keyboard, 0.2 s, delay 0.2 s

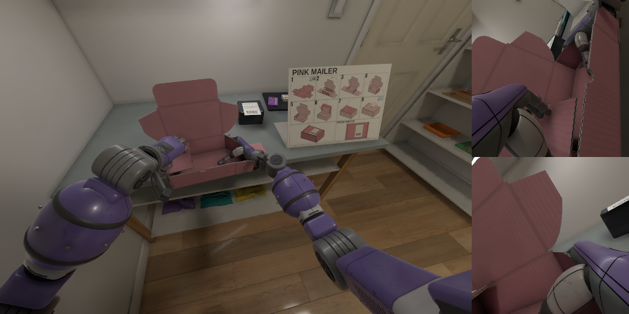R -61 426 453, -95 30 0, -8 -26 96, 96, tips 18 -9 123, 21 107 123, 4 107 125, -13 107 122. L -201 367 339, -35 85 39, -48 19 -86, 88, tips 15 4 125, 20 -97 126, 4 -102 125, -12 -99 122. Base. Head -11 46. Camera 1230, 0 72 70, 100 0 0

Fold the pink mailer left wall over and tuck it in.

L> a1 f1 w5 i2 e4 x57 thumb 1 -12 -3 index 0 7 -1 middle 0 4 0
